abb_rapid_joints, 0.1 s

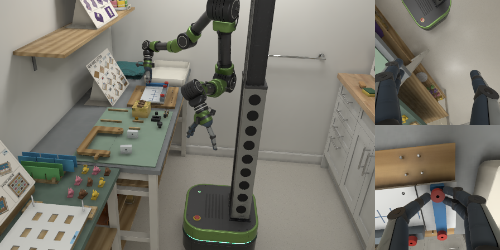R joints 32 34 46 31 -101 56, 561 -461 78, 0 -4 -100, 3 -100 4, 22, tips 0 -21 145, 12 19 146, -12 16 147. L joints 65 -18 125 -38 -98 -113, 137 486 168, 0 -6 -100, -78 62 -4, 126, tips 0 75 145, 12 -74 147, -12 -74 147. Torso joints 816. Base. Camera 105 1854 949, 6 -89 -46, -100 -9 3
T_ROB_R: MoveAbsJ [32.1,33.6,45.6,31.0,-100.8,56.0], vmax, fine, tool0;
T_ROB_R: g_MoveTo 22.0;
T_ROB_R: Set_thumb [0.0,-21.4,145.4];
T_ROB_R: Set_index [11.5,19.0,146.4];
T_ROB_R: Set_middle [-11.5,16.3,146.6];
T_ROB_L: MoveAbsJ [64.8,-17.7,124.8,-37.7,-97.5,-112.6], vmax, fine, tool0;
T_ROB_L: g_MoveTo 126.1;
T_ROB_L: Set_thumb [0.0,75.2,145.4];
T_ROB_L: Set_index [11.5,-74.1,146.5];
T_ROB_L: Set_middle [-11.5,-74.1,146.5];
Set_torso [815.8];
Set_base [0.0,0.0,0.0];

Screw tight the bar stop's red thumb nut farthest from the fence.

T_ROB_R: MoveAbsJ [32.1,33.6,45.6,31.2,-100.6,56.5], vmax, fine, tool0;
T_ROB_R: g_MoveTo 3.4;
T_ROB_R: Set_thumb [0.0,-8.7,141.4];
T_ROB_R: Set_index [11.5,9.0,143.5];
T_ROB_R: Set_middle [-11.5,8.4,143.6];
Set_base [0.2,0.0,0.0];
